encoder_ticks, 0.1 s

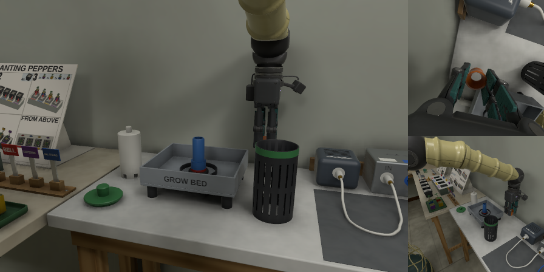R joints 111 -6 21 48 -20 -64 88, 992 -7 897, 1 0 -100, -92 -40 -1, 35. Torso joints 605. Camera 353 -342 1099, 74 62 -27, 64 -77 0
3306,1983,2282,2594,1825,1318,3045,35,605

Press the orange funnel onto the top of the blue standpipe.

3371,1982,2288,2677,1838,1330,3067,26,605
